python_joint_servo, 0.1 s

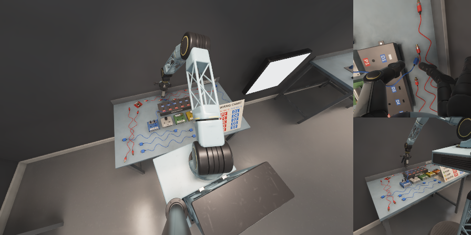R joints 18 62 19 84 -9 30 19, 846 -29 986, 12 19 -97, 93 -37 4, 34, tips 0 -30 175, 30 125 157, 0 28 178, -30 124 158. Torso joints 757. Camera 4 175 1894, 49 -21 -85, -40 -92 0
arm.servo_j([0.320, 1.084, 0.327, 1.470, -0.156, 0.530, 0.327])
arm.gripper.move(0.034)
arm.move_thumb(0.000, -0.030, 0.175)
arm.move_index(0.030, 0.125, 0.157)
arm.move_middle(0.000, 0.028, 0.178)
arm.move_ring(-0.030, 0.124, 0.158)
torso.move(0.757)

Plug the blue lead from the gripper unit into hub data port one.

arm.servo_j([0.330, 1.088, 0.318, 1.489, -0.108, 0.467, 0.393])
arm.gripper.move(0.035)
arm.move_thumb(0.000, -0.030, 0.176)
arm.move_middle(0.000, 0.027, 0.177)
arm.move_ring(-0.030, 0.125, 0.157)
